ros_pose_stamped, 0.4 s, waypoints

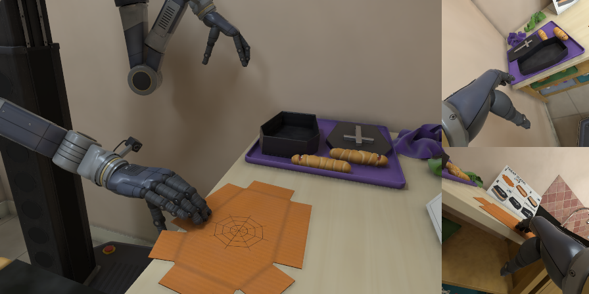R 383 -275 777, 60 -15 -78, 75 -24 62, 96, tips 15 -13 123, 21 102 125, 4 105 126, -13 107 122, -28 105 102. L 369 215 992, 0 0 -100, -100 0 0, 96, tips 15 12 123, 21 -106 124, 4 -106 125, -13 -107 122, -28 -104 102. Base. Camera 527 -710 1102, -16 91 -38, 98 18 2
right_pose: {position: {x: 0.3831, y: -0.2751, z: 0.7774}, orientation: {x: 0.758, y: 0.563, z: 0.210, w: 0.253}}
right_gripper: {position: 0.0960}
right_thumb: {thumb_x: 0.0149, thumb_y: -0.0126, thumb_z: 0.1229}
right_index: {index_x: 0.0207, index_y: 0.1016, index_z: 0.1250}
right_middle: {middle_x: 0.0039, middle_y: 0.1045, middle_z: 0.1256}
right_ring: {ring_x: -0.0125, ring_y: 0.1068, ring_z: 0.1218}
right_little: {little_x: -0.0279, little_y: 0.1047, little_z: 0.1020}
left_pose: {position: {x: 0.3695, y: 0.2154, z: 0.9918}, orientation: {x: 0.707, y: -0.707, z: -0.001, w: 0.001}}
left_gripper: {position: 0.0960}
left_thumb: {thumb_x: 0.0150, thumb_y: 0.0120, thumb_z: 0.1231}
left_index: {index_x: 0.0211, index_y: -0.1057, index_z: 0.1242}
left_middle: {middle_x: 0.0040, middle_y: -0.1062, middle_z: 0.1253}
left_ring: {ring_x: -0.0126, ring_y: -0.1069, ring_z: 0.1216}
left_little: {little_x: -0.0282, little_y: -0.1044, little_z: 0.1022}
base: {forward: 0.0000, left: 0.0000, turn_left: 0.000}

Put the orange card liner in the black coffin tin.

right_pose: {position: {x: 0.3708, y: -0.2746, z: 0.7757}, orientation: {x: 0.763, y: 0.559, z: 0.209, w: 0.248}}
right_gripper: {position: 0.0840}
right_thumb: {thumb_x: 0.0149, thumb_y: -0.0128, thumb_z: 0.1234}
right_index: {index_x: 0.0208, index_y: 0.0907, index_z: 0.1271}
right_middle: {middle_x: 0.0039, middle_y: 0.1029, middle_z: 0.1257}
right_ring: {ring_x: -0.0125, ring_y: 0.1069, ring_z: 0.1218}
right_little: {little_x: -0.0286, little_y: 0.1049, little_z: 0.1020}
left_pose: {position: {x: 0.3699, y: 0.2151, z: 0.9916}, orientation: {x: 0.707, y: -0.707, z: 0.000, w: 0.000}}
